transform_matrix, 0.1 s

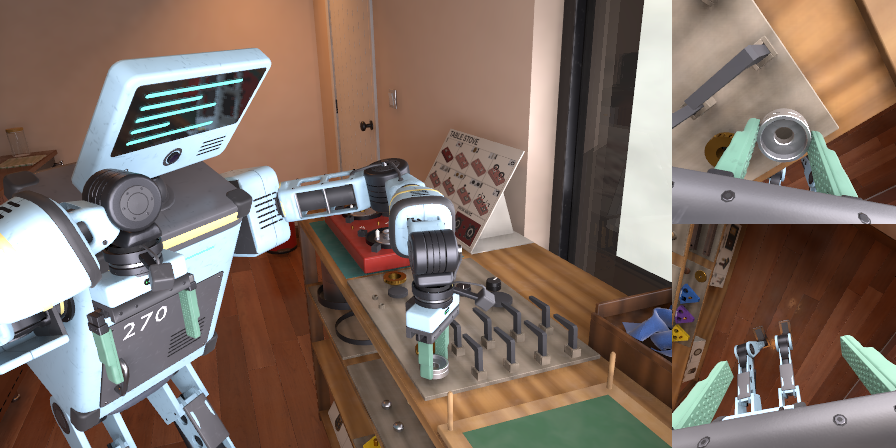R 352 -175 1110, 0 0 -100, 0 -100 0, 110. L 562 206 937, 0 0 -100, 4 -100 0, 49. Base. Camera 929 -491 1479, -59 74 -33, 79 60 -8
right matrix: 1.000 0.000 0.000 0.352 0.000 -1.000 0.000 -0.175 0.000 0.000 -1.000 1.110; gripper: 0.110
left matrix: 0.999 0.039 -0.001 0.562 0.039 -0.999 0.000 0.206 -0.001 0.000 -1.000 0.937; gripper: 0.049
base: 0.000 0.000 0.000

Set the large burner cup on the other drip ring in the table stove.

right matrix: 1.000 0.000 0.001 0.352 0.000 -1.000 0.000 -0.175 0.001 0.000 -1.000 1.110
left matrix: 0.999 0.039 -0.001 0.562 0.039 -0.999 0.000 0.207 -0.001 0.000 -1.000 0.973; gripper: 0.039
